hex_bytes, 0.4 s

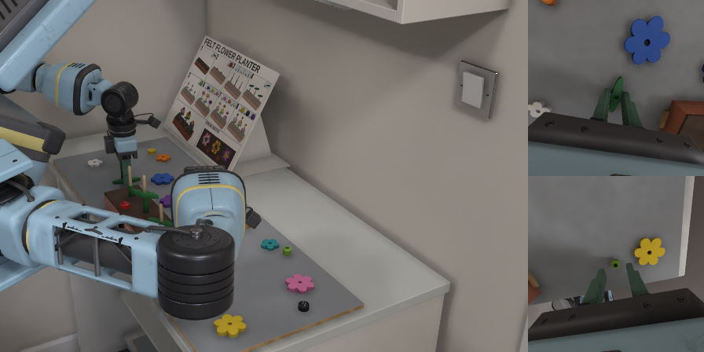R -91 729 1022, 0 100 0, 51 0 -86, 36. L -334 762 1537, 0 100 0, 35 0 -94, 20. Base. Camera 784, 1 44 90, 100 -1 0

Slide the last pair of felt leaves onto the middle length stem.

800800800800800800AB880880F6EB800800800DB5800800800
